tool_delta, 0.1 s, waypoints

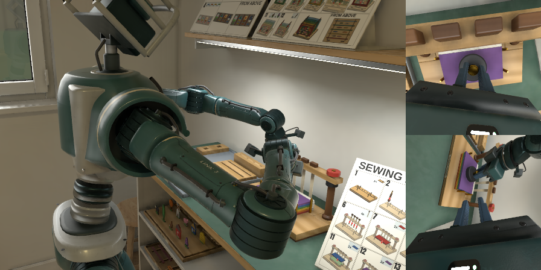R 240 409 960, 31 57 76, 22 -82 53, 22. L 279 504 1146, 29 96 7, 14 3 -99, 23. Base. Camera 615, 1 30 95, 100 -2 0

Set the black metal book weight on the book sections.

R500500500 L499501502500501500477 B500500500
